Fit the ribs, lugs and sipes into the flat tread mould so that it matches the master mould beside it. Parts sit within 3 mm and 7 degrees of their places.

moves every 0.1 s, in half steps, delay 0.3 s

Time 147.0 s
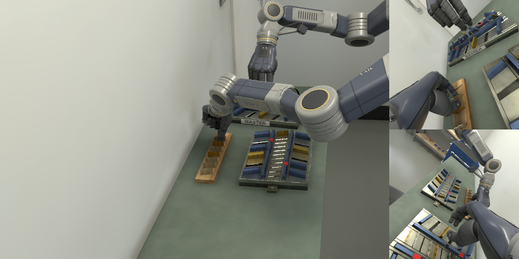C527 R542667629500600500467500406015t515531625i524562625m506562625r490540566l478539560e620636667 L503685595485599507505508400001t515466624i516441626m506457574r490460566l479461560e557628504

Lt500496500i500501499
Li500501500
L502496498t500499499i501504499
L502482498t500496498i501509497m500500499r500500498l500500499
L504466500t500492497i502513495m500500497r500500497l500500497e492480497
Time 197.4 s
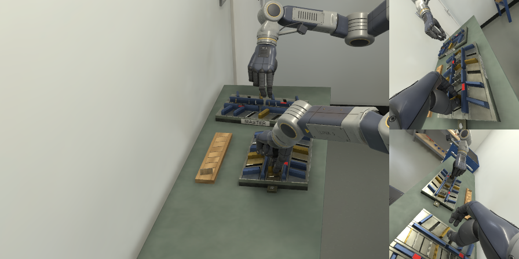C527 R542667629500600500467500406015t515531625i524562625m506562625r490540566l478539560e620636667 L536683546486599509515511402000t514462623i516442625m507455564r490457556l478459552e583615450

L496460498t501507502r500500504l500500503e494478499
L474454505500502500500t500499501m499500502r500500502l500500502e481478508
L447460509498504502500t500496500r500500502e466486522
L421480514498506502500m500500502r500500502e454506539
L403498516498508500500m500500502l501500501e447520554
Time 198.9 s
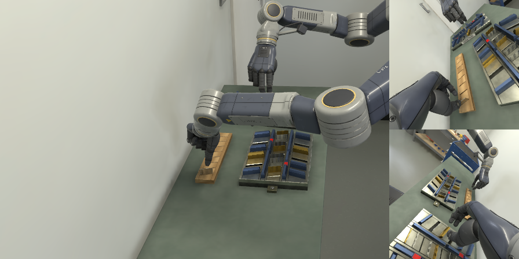C527 R542667629500600500467500406015t515531625i524562625m506562625r490540566l478539560e620636667 L493677552486599507504508400002t515466625i516441625m506457574r490460566l479461559e560616477

L502516498
L502534496
L502538498
L500530500
L502518500
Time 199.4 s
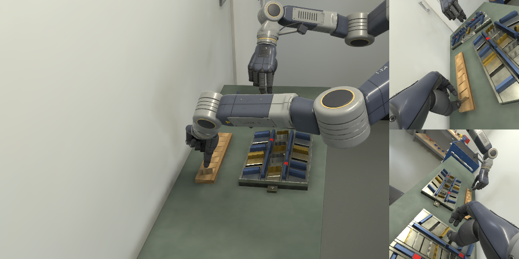C527 R542667629500600500467500406015t515531625i524562625m506562625r490540566l478539560e620636667 L493681552486599507504508400002t515466625i516441625m506457574r490460566l479461559e560619478

hold
hold
Lt500495500i500502501
Lt500494500i500503501
Lt500494500i500505500
Lt500494500i501507500
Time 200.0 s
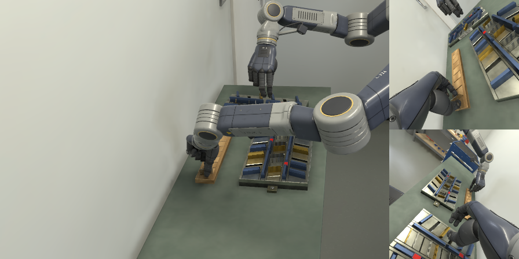C527 R542667629500600500467500406015t515531625i524562625m506562625r490540566l478539560e620636667 L493685552485599507504508400002t515466625i516441625m506457574r490460566l479461559e561622479

Lt500497499i501504499
Lt500493498i501507498m500500499r500500499l500500499
L502496500t501489496i502510496m500500497r500500497l500500497
L502482500t501488495i502511495
L504464500t501488495i502512495m500500497r500500497e495478494
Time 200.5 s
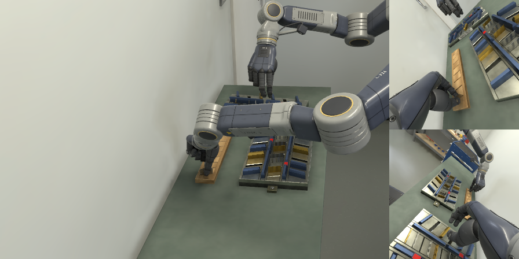C527 R542667629500600500467500406015t515531625i524562625m506562625r490540566l478539560e620636667 L493685552485599507504508400000t515460625i517445626m506457574r490460566l479461559e561621479

L512450497m500500497r500500497l501499498e498468482
L525444493t501489496i501512496m500500497l501499498
L549462487m500500497r500500497l500499498
L568486481
L562498482m500500497r500499497l500500498e528496457
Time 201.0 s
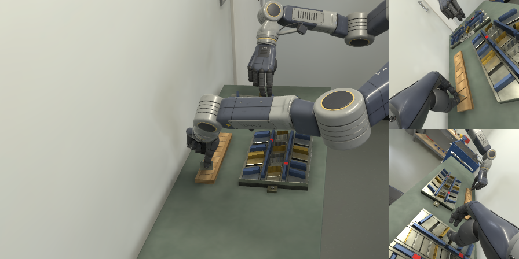C527 R542667629500600500467500406015t515531625i524562625m506562625r490540566l478539560e620637667 L494677551485599507504508400000t515458624i517446625m506456570r490460561l479460555e561616474

L545500487
L522498496t502488496m500500497l500499498
L508500499m500500497r499499498l500499498
hold
hold
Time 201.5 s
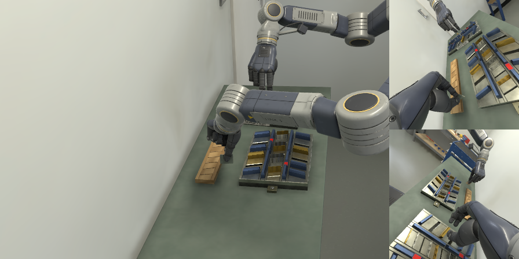C527 R542667628500600500467500406015t515531625i524562625m506562625r490540566l478539560e620636667 L508674548485599507504508400000t515459624i516446626m506456566r490459558l479459553e568614464

L519496494500498502500m500499499r500498499
L541496488503496506500
L562494482503494512500e547496449
L580494478504494516500e558488442
L590494475504494516500e566484441
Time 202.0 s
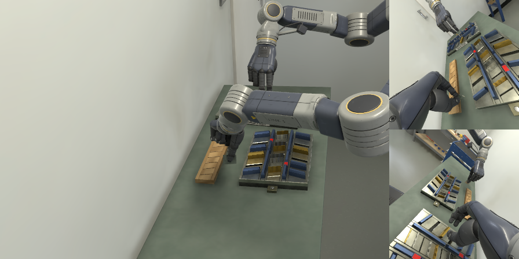C527 R542667629500600500467500406015t515531625i524562625m506562625r490540566l478539560e620636667 L510674547484598507505508400000t515459624i516446626m506456563r490458556l478458551e571615460

L588496477504494516500e567488449
L570510481503494512500e555496464
L549524487501496508500
L526528495500500504500
L510526499
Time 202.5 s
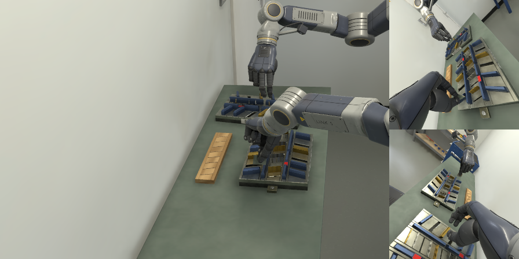C527 R542667628500600500467500406015t515531625i524562625m506562625r490540566l478539560e620636667 L531673541470595509510513401000t515459624i516446626m506455563r490457556l478458551e589611446

L504516500500500500500
hold
hold
L502498500
hold
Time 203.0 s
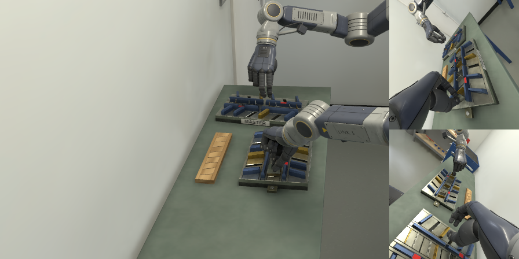C527 R542667628500600500467500406015t515531625i524562625m506562625r490540566l478539560e620636667 L536679540467594509510513401000t515459624i516446626m506455563r490457556l478458551e592614445

L502502500500498500500
L504506500
L502508502
L498508502
L502506502t503488496
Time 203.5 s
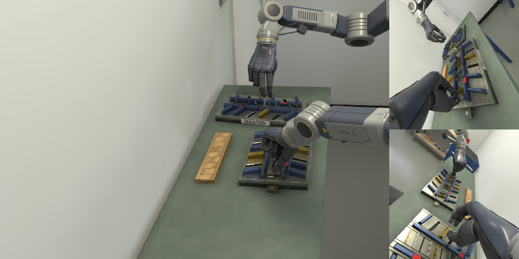C527 R542667628500600500467500406015t515531625i524562625m506562625r490540566l478539560e620636667 L536680540467594509511513402000t515459624i516446626m506455563r490457556l478458551e592615445

L508504499502500498500
L504504498501500490500
L496506498500500480500
L492508501502500476500
L492510501502500478500
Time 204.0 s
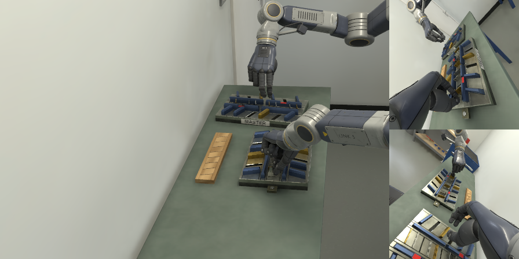C527 R542667628500600500467500406015t515531625i524562625m506562625r490540566l478539560e620636667 L536682540470595510512514402000t515458624i516446626m506455563r490457556l478458551e591616445

L496506500501500486500e485502510
hold
hold
hold
hold
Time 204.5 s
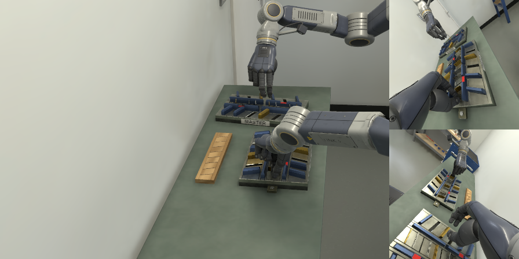C527 R542667628500600500467500405015t515531625i524562625m506562625r490540566l478539560e620636667 L535683540486598510514512402000t515458624i516446626m506455563r490457556l478458551e587616448

Lt503491497i502509497
Lt501497499i501503499
Lt500501500i500499500
Lt500502500i499498500
Lt500504500i499497500
L502502498t500505500i499496499
Lt500507500m500501505r500502504l500502504
